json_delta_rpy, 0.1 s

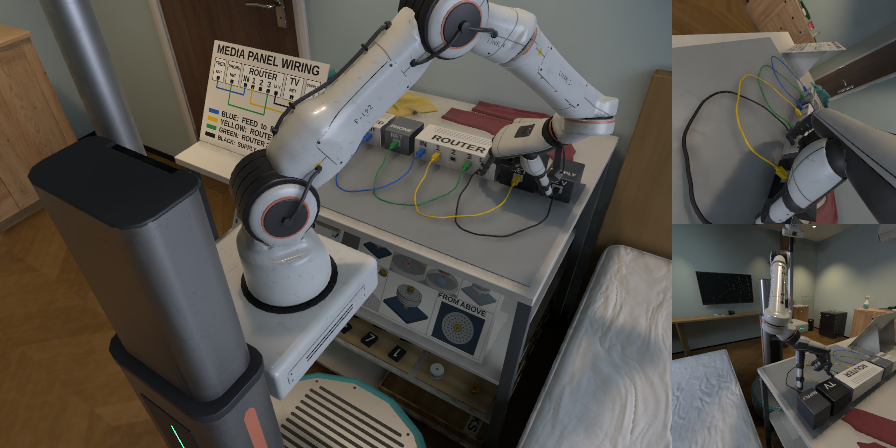R 655 -195 59, 37 1 -93, 2 100 2, 97, tips 22 -14 176, 24 147 177, 9 62 105, -14 57 94, -30 56 84. Base. Camera -373 -469 797, 59 48 -65, 58 -81 -8

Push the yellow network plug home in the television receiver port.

{"arm": {"position": {"x": -5.6, "y": -2.3, "z": 7.6}, "rotation": {"roll": -0.1, "pitch": 0.4, "yaw": -0.9}, "grip": 0.79, "index": {"index_x": -0.5, "index_y": -1.9, "index_z": 1.1}}}
